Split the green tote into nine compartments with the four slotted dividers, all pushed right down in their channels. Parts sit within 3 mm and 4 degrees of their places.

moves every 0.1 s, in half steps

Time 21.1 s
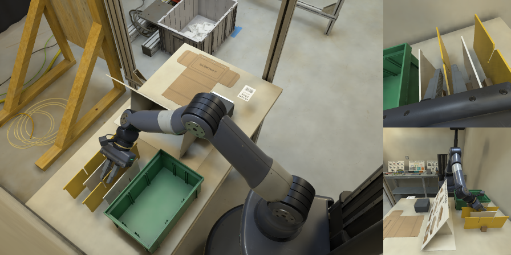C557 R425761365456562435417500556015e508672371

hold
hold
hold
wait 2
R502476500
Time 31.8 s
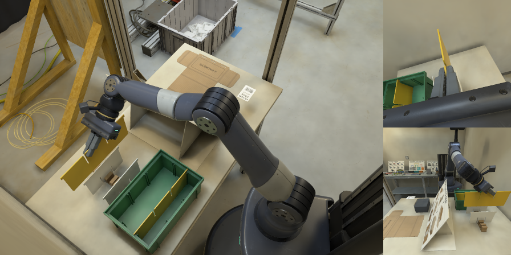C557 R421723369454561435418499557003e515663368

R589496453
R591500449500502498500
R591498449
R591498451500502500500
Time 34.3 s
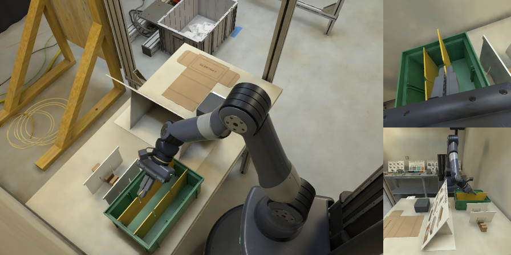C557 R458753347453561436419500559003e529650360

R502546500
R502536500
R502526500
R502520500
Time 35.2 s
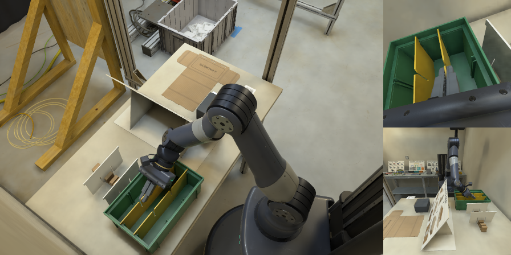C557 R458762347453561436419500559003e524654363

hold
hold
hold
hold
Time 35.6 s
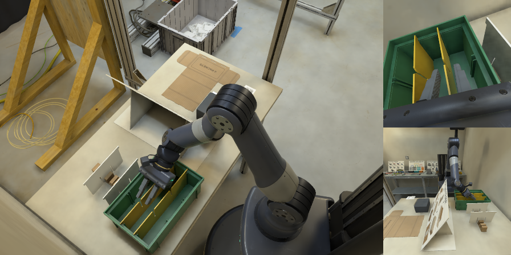C557 R458762347453561436419500559029e524654363

hold
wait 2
R500478500
R500452500
R491424507
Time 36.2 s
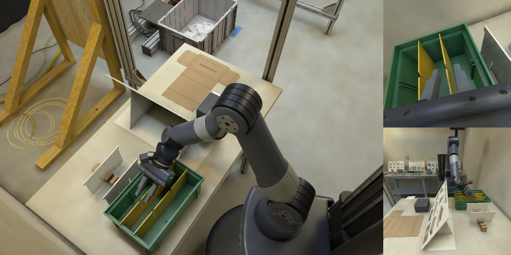C557 R458756347453561436419500559029e526652362

R478412515500498500500
R454432533
R430462548500496498500
R419492554500496498500
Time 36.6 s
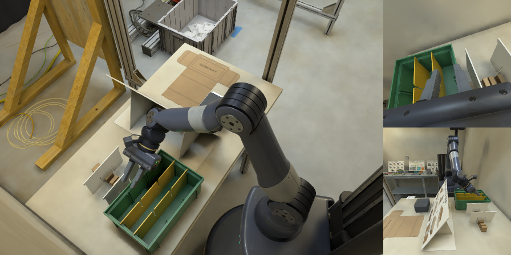C557 R446744356455562436418500557029e528650361

R425514551502496498500
R451526534
R475530519
R491520507
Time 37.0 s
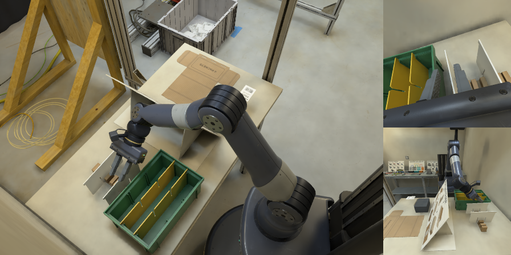C557 R436749362457563435417501556029e519659367

hold
hold
hold
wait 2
R502516498
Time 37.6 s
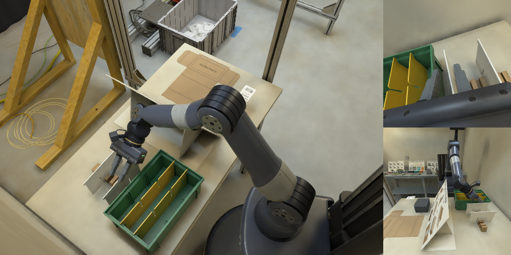C557 R436749362456563436417500556029e518660367

R502534498
R502540498500498502500
R502534500
R502530500
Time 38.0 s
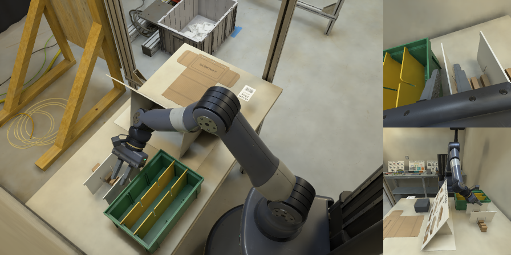C557 R436757362457562435417500555029e515663369

R502526500
R504514500
hold
R502498500
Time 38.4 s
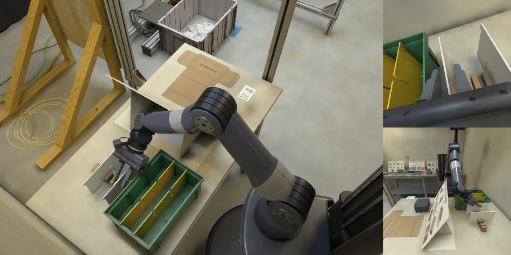C557 R437761362456562435417500556029e514665370

R502498498502500500471
hold
R502498500500500500500
hold
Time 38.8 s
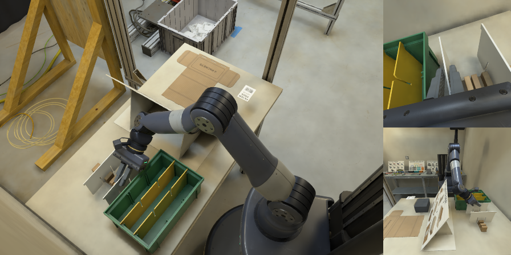C557 R437761362456563436417499556008e514665370

hold
hold
hold
hold
R500476498
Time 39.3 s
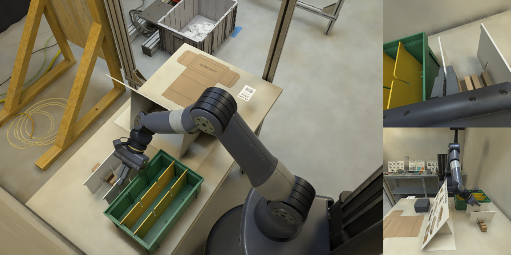C557 R437761362456563435417499556002e514665370

R500450498
R502422498
R502404500
R502398500
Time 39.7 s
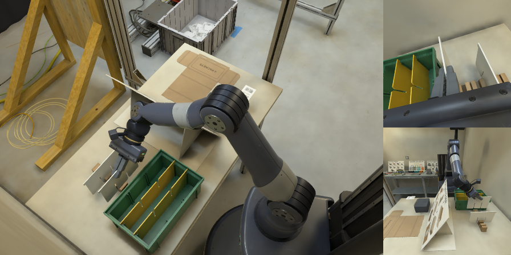C557 R437746362456563436417499556002e520658366

R504400500
R510420499500508502500
R514440498500518504500
R516458498498528504500
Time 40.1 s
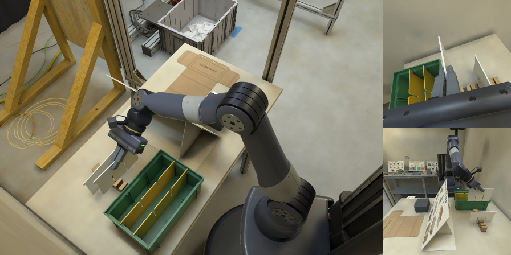C557 R438728362450562440422498563002e529650361

R518472500498534504500
R520482500498536504500
R522486501498536502500
R522488501498536500500
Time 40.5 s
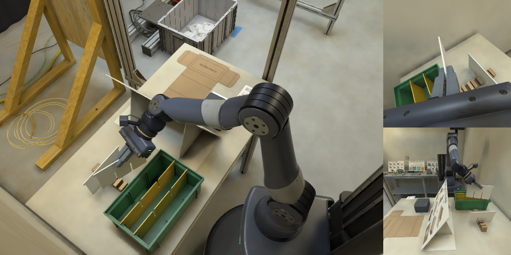C557 R443724362434560455442498582002e540643354

R522492501498536502500
R522494501498536502500
R522496501498536500500
R522496503498536500500
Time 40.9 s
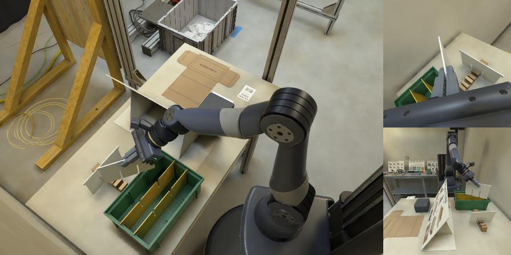C557 R447723362424559473466499594002e550639347

R522498503498536502500
R524500501498536502500
R526500501498536500500
R528498503498536500500
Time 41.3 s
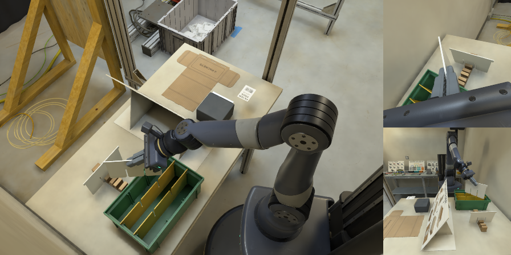C557 R452723362419558494493501600002e559636341

R528498501500536500500
R528500501498538500500
R530502502498538500500
R530502502498534500500
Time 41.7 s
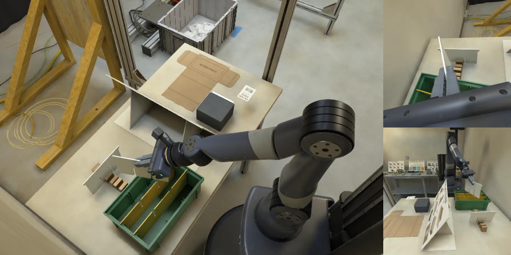C557 R458723363420557516521502598002e567635337

R534504500498536500500
R538508501498536498500
R540512499499536494500
R543516497499536494500
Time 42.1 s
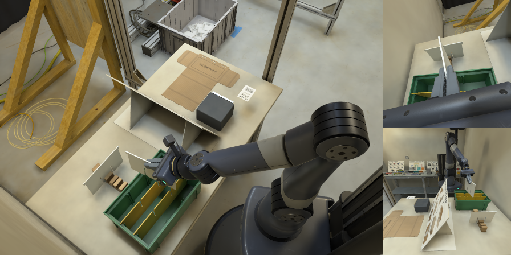C557 R465724363426558534543502590002e572635335

R543524497499534492500
R532530500499524492500
R518532500499512492500
R510522501
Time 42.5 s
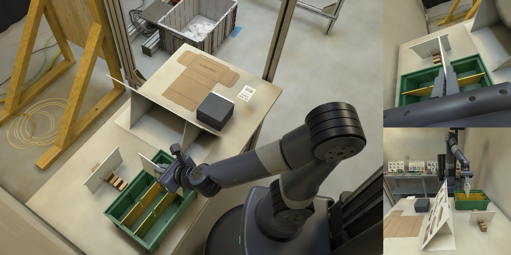C557 R472730362437562546559500581002e570635335

R504508500500502498500
hold
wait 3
R500500500
hold
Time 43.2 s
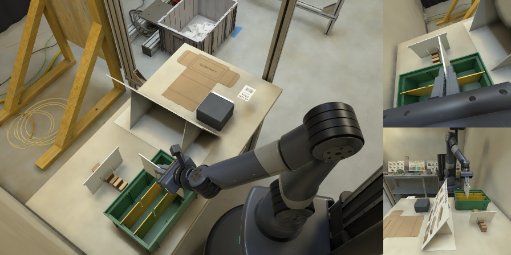C557 R472731362438563546560500580002e569635335

R500502502
R500500502
hold
hold
R500510500500500502500
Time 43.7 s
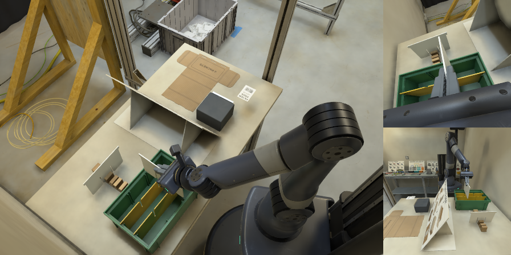C557 R472731362438563546560500580002e569635335

R500522498502498502500
R500526498502498502500
R502524498
R502522500
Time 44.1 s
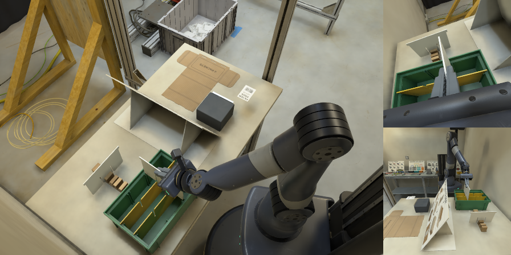C557 R472736362436562546559500581002e564636335

R502526502
R500534502
R500544502
R502550502
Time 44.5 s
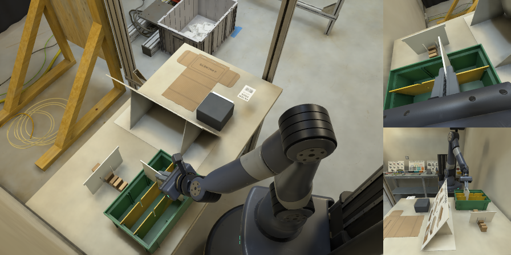C557 R472744362436562546559500581002e555637335

R502556502
R500556500
R500554500
R502544500
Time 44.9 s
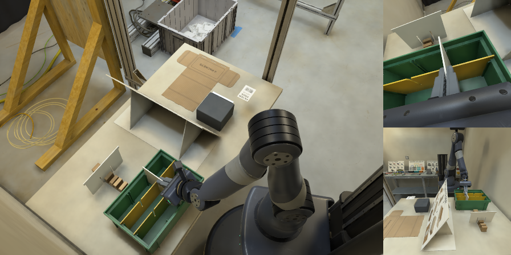C557 R472754362436562546559500581002e540641335

R502534500
R502526500
R502520502
hold
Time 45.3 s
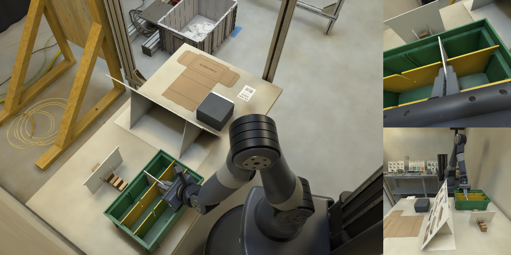C557 R472762362436562546559500581002e532645335

R502504500
hold
hold
R502504500500500500526
hold
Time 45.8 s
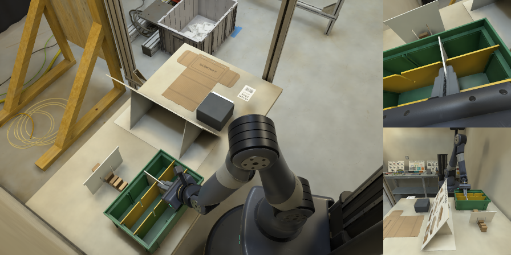C557 R472762362436562546559500581006e531645335

hold
hold
hold
hold
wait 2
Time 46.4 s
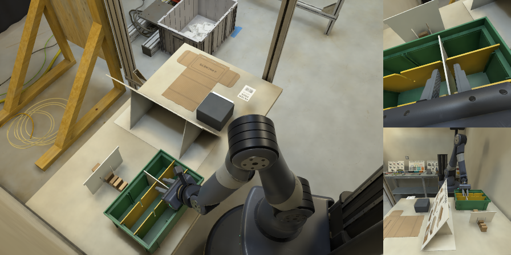C557 R472763362437562546559500581028e531645335

R500478502
R498452502
R490428503496494503500
R475420505492484503500
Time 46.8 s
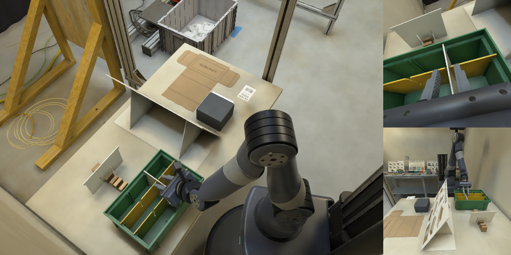C557 R471754362435562544557502582028e543640336

R454436512490476499500
R437458518491470493500
R435478518491466489500
R446492513493466489500
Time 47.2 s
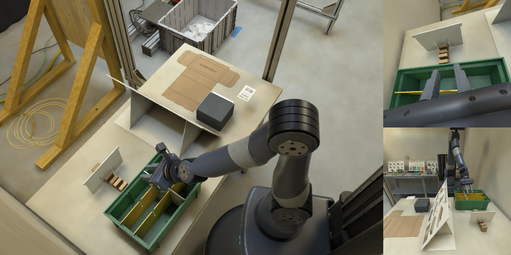C557 R460744365431568526539505592028e551638340

R450498512493466489500
R454498510493464491500
R456498511495462495500
R461498509494464497500
